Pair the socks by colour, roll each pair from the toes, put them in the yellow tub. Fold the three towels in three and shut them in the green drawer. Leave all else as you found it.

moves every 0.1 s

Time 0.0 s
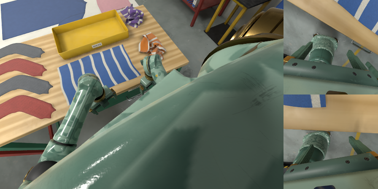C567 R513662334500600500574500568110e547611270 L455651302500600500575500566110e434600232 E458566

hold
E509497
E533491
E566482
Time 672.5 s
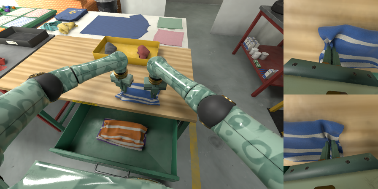C552 R518638355500600500600500497006e551571292 L476638364500600500593500463003e427570313 E510552

R500500500 L500500499
R500497500 L500497499
R500493500 L500494500
R500491499500500500495 L500491500
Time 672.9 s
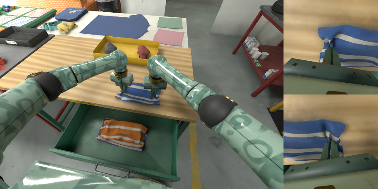C552 R518636355500600500600500497005e551571291 L476636364500600500593500463003e426569313 E510552

R500489499 L500489499
R501488499 L500488499
R501488500 L499488500
R501489500 L499488500
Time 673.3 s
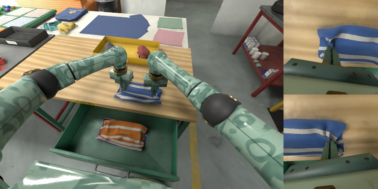C552 R517631355499600500600501497003e553571292 L476631364500600500593500463003e425567313 E510552

R500489499 L499488500
R500489499 L500489500
R501490499 L500491499
R501491499 L499492499
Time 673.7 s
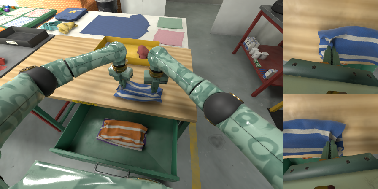C552 R517627355499600500600501497003e555570292 L476627364500600500593500463003e424565314 E510552

R500493499 L499493500
R500495500 L500495500
L500497500
R501499499
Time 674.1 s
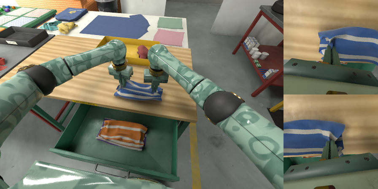C552 R517625355500600500600500497003e555569293 L476625364500600500593500463003e423564314 E510552

hold
hold
hold
R499496498 L499496498
R499493497 L498492496
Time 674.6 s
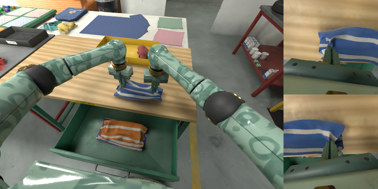C552 R517624354500600500600500497003e555569293 L476625364500600500593500463003e423564314 E510552

R498490496 L497490495
R498488495 L496489495
R497487494 L496487495
R497487494 L496486494
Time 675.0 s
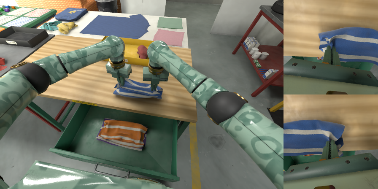C552 R516620352499600500600501497003e557569293 L475620362500600500593500463003e420562314 E510552

R498487495 L497487494
R498488495 L497488495
R498491496 L497490496
R499493497 L498493497
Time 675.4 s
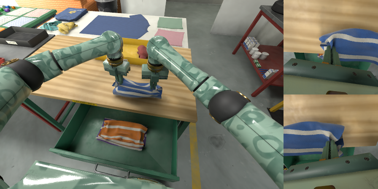C552 R515615351499600500600501497003e558569293 L473615360500600500593500463003e417559314 E510552

L499496499
hold
hold
hold
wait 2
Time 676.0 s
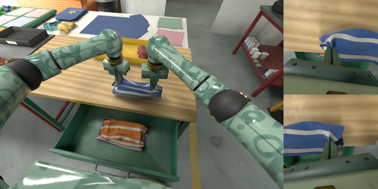C552 R515614350499600500600501497003e558568293 L473614360500600500593500463003e417559314 E510552

R497499493 L497500493
R494499486 L494500486
R492500482 L491499482
R491500480 L490499479
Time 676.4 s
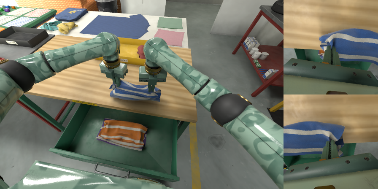C552 R512614345500600500600500497003e560571292 L471614354500600500593500463003e412559313 E510552

R490500478 L489500477
R489499476 L488500475
R489499475 L487500474
R489500475 L487500474
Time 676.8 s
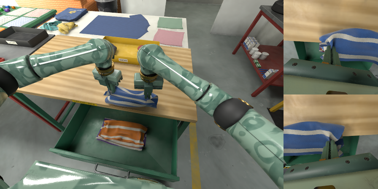C552 R507614334500600501600500497003e563574291 L465614343500600500593500463003e403558308 E510552

R488500475 L488499474
R488500476 L488499475
R490500478 L489500476
R490501478 L489502477
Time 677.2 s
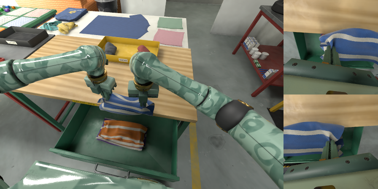C552 R502614324500600500600500497003e564575290 L460614333500600500593500463003e395557303 E510552

R490505477 L489506477
R489510476e497510495 L488511476
R489514477e495514492 L488515477
R490518479 L489518478
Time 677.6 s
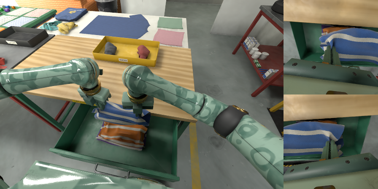C552 R498618315500600500600500497003e563579288 L456618324500600500593500463003e388558297 E510552

R492519483 L492519483
R495520488 L494520488
R498522494 L497522493
R499523498 L499523498
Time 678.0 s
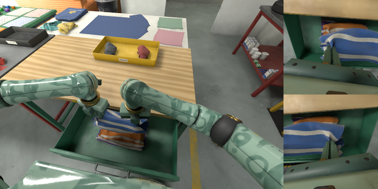C552 R495629310500600500600500497003e561585284 L453629318500600499593500463003e386562293 E510552

R500525500 L499525500
R501527501e496516486 L500526501
R501528501 L500528501
R501528500 L500528500
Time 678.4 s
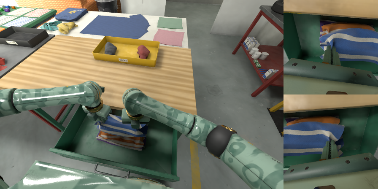C552 R495641310500600499600500497003e559591278 L453641319500600499593500464003e388567292 E510552

R501526501 L500525500
R501523501 L500523501
R501520502 L500520502
R501518501 L500517501
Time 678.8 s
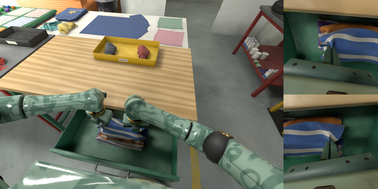C552 R495651310500600499600500497003e558594275 L454651319500600499593499463003e390572291 E510552

R501517501 L500516501
R501516502 L500516501
R501516502 L500515502
R501515502 L500514502
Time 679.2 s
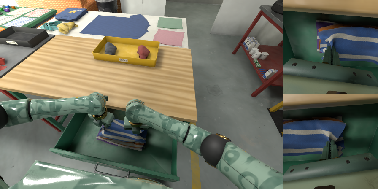C552 R495658311500600499600500497003e556596273 L454658320500600499593499463003e392576291 E510552

R502513502 L500513501
R502512502 L500512501
R501511502 L500510502
R501509502 L500508502
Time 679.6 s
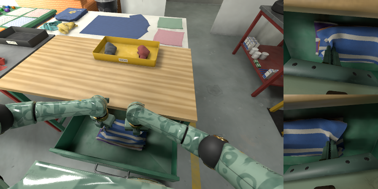C552 R495664311500600500600500497003e555596272 L454664320500600499593499464003e394579291 E510552

R501506502 L500506501
R501504501 L500504500
hold
hold
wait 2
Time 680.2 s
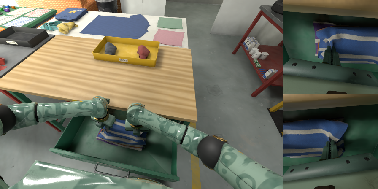C552 R495665312499600500600501497003e554597272 L454665321500600500593499463003e395579291 E510552

R501502500 L499502500
R501504500 L499504500
R500505499 L500506500
R500506499 L500507500
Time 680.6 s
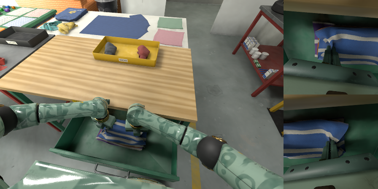C552 R495667312499600500600501497003e554597272 L454667321500600499593499464003e396580290 E510552

R500508499 L499508499
R501509499 L499508499
R501509499 L500508499
R501508500 L500508500
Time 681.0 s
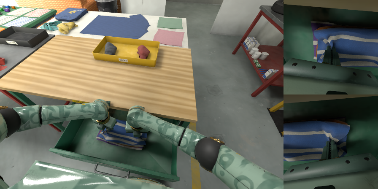C552 R495671312499600500600501497003e552597271 L454671320500600499593499464003e397582290 E510552

R501507500 L499507500
R501506499 L499506500
R501505499 L500505500
R501505500 L500504499
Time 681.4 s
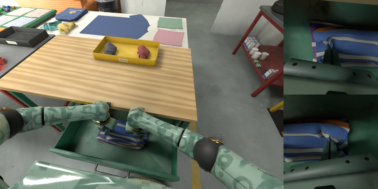C552 R495673312499600500600501497003e551597271 L454674321500600500593499464003e398583290 E510552

hold
hold
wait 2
R504500499500500499514 L497500501500500500515
R506500498 L495500501500500500514
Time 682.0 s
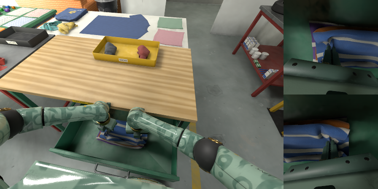C552 R496674312500600500600500497003e551598271 L453674320501600500593499464012e398584289 E510552

hold
hold
hold
hold
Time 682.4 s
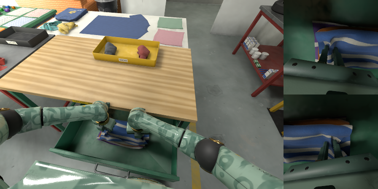C552 R496674311500600500600500497017e552598270 L453674321500600500593499464017e398583289 E510552

hold
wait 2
R503501500500500500514 L497499500500500500514
R505501499 L495499501
hold
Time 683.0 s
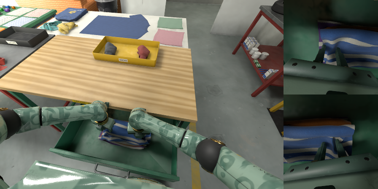C552 R498674311500600500600500497030e553598270 L451674321501600500593499463031e397583289 E510552

hold
L500500500501500501497
hold
L500500499500500500500
hold
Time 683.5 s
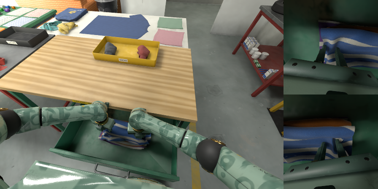C552 R498674311500600500600500497030e553598270 L451674321500600500593500463029e397583289 E510552

hold
hold
L500500500500500500505
R501500500500500500513 L499500500500500500515
R503500499 L498499500
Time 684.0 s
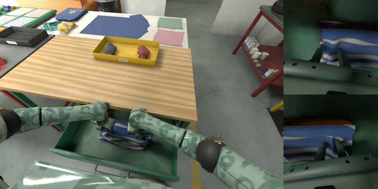C552 R498674311500600500600500498031e553598270 L451674321500600500593500463044e397583289 E510552

R505500499 L496499501
hold
L499500500
hold
hold
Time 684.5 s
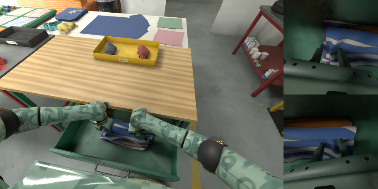C552 R499674311500600500600500498043e555598270 L450674321500600500593500463044e396583289 E510552

hold
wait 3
R500494499 L500494500
R500488499 L500488500
R501484500 L500483500
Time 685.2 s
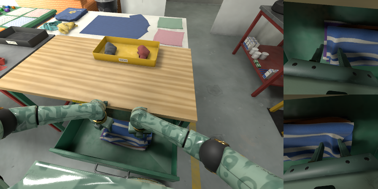C552 R499670311500600500600500498044e556598270 L450671321500600500593500464044e395581289 E510552

R500482500 L500481499
R499480500 L501480500
R500480500 L500481500
R500480500e507495506 L500480499
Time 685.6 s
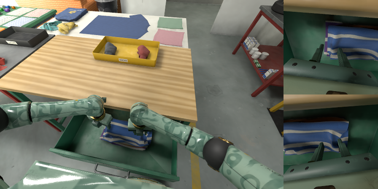C552 R499662311500600500600500497044e558598271 L450662321500600500593500463044e392577289 E510552

R500480500 L500479499
R500479500 L500478500
R500478500 L501478500
R500479499 L500480500
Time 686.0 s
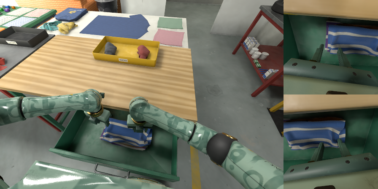C552 R499652311500600500600500498044e561595274 L450652321500600500593500463044e389573290 E510552

R500481499 L500482500
R500485500500500500500 L500485500
R500489500 L500489499
L501494499
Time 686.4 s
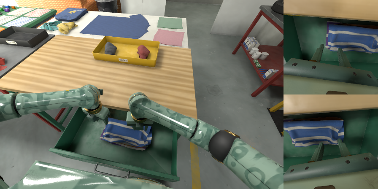C552 R499646311500600500600500497044e562594275 L450646321500600500593500463044e388570290 E510552

R500498500 L501498500
L500500500
hold
R500501499 L500501499
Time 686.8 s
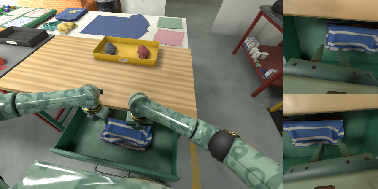C552 R499646311500600500600500497044e562594276 L450646321500600500593500463044e388570290 E510552

R499506500 L503506499
R498512500 L506513499
R498517500 L508518499
R498519500 L508520498
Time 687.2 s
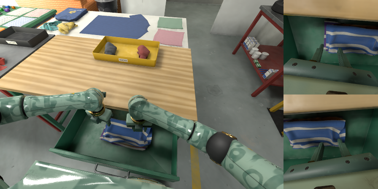C552 R498652311500600500600500497044e560595274 L453653321500600500593500463044e390573291 E510552

R498520501 L509522498
R498520501 L508522499
R498519500 L506520498
R499517500 L505517499
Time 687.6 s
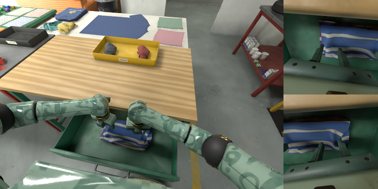C552 R497661312500600500600500497044e557596273 L456662320500600500593500464044e395579291 E510552

R500514500 L503515499
R500513499 L501514499
R500513499 L501513500
R500513500 L500513499
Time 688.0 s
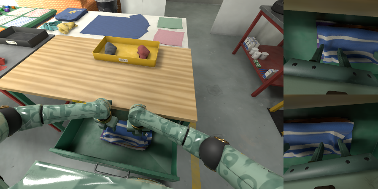C552 R497667311500600500600500497044e556597271 L456669320500600500593500463044e398582290 E510552

R500512500 L500512499
R500511500 L501510500
R500509500 L501509500
R500508499 L500508500e503501502
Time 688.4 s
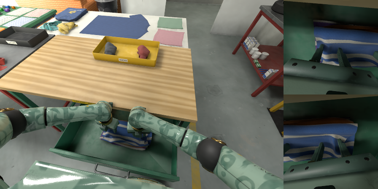C552 R497672312500600500600500497044e554598271 L457674320500600500593500463044e400585290 E510552

R500506499 L499506500
R500504500 L500503500
R500502500 L500502499
hold
hold
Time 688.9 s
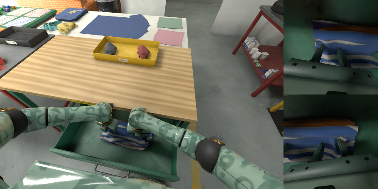C552 R497674312500600500600500498044e553598270 L457675320500600500593500463044e400585290 E510552

hold
L500501499
hold
L500502499
hold
L500502499
hold
L500503499
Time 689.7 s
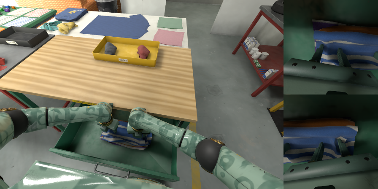C552 R497674312500600500600500498043e553598271 L457675320500600501593500463044e400585290 E510552

hold
L500502499
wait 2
R502500499
R504500499
R506501499
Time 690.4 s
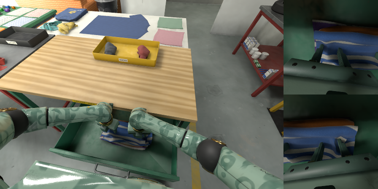C552 R498674311500600500600500498043e554598270 L457675320500600501593500463044e400585291 E510552

R507501499
R508500499
R509500499
R508501500
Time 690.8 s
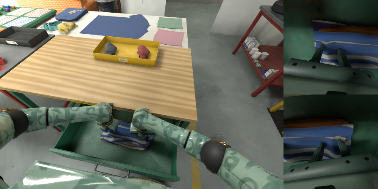C552 R501674311500600500600500497043e557599270 L457675320500600501593500463044e400585291 E510552

R507501500
R508500499
R508500499
R507500500
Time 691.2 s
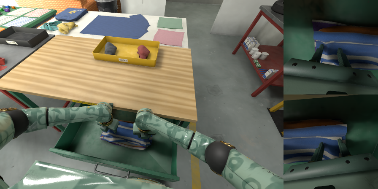C552 R505674311500600500600500497044e560600269 L457675320500600501593500463044e400585291 E510552

R506500500
R505500500
R504500500
hold
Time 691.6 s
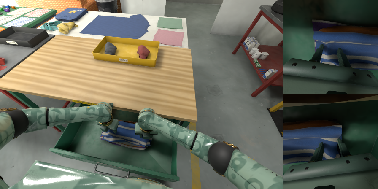C552 R507674311500600500600500497044e563600269 L457675320500600501593500463044e400585291 E510552

hold
hold
hold
hold
hold
R501500501
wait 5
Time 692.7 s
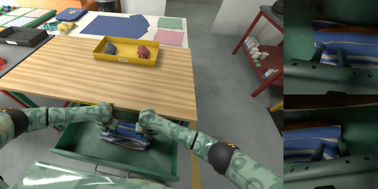C552 R507674311500600500600500497044e563600269 L457675320500600501593500463044e400585291 E510552

R500495500
R501490499
R501486499
R500483500 L500501499
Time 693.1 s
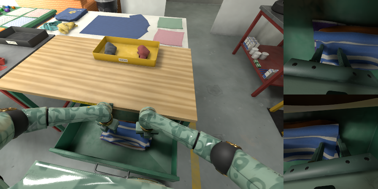C552 R508671311500600500600500497044e565599269 L457675320500600501593500463044e400585290 E510552

R500482500 L500495499
R500481499e507495505 L499486499
R500479499 L499475500
R500478499 L499469500
